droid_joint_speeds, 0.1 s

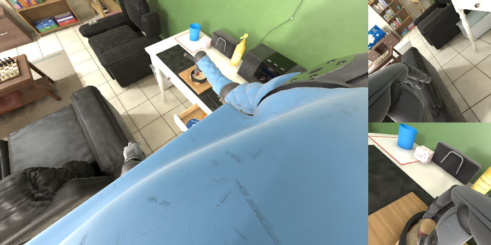R joints 32 22 4 53 -11 -57 68, 585 -539 836, 21 8 -97, 33 -94 0, 27, tips 17 24 124, 25 66 125, 6 68 124, -13 40 66. L joints -8 11 -49 122 -28 -83 48, 293 50 862, 0 0 -100, -100 0 0, 96, tips 17 13 122, 29 -106 123, 6 -107 125, -18 -107 121. Torso joints 470. Camera 79 -39 1453, 35 -26 -90, -60 -80 0

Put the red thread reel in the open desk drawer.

[0.00, 0.00, 0.00, 0.00, 0.00, 0.00, 0.00, 0.80, 0.000, 0.011, 0.000, 0.008, 0.014, 0.000, 0.000, -0.015, 0.000, 0.000, 0.000, 0.000, 0.00, 0.00, 0.00, 0.00, 0.00, 0.00, 0.00, 0.00, 0.000, 0.000, 0.000, 0.000, 0.000, 0.000, 0.000, 0.000, 0.000, 0.000, 0.000, 0.000, 0.000]
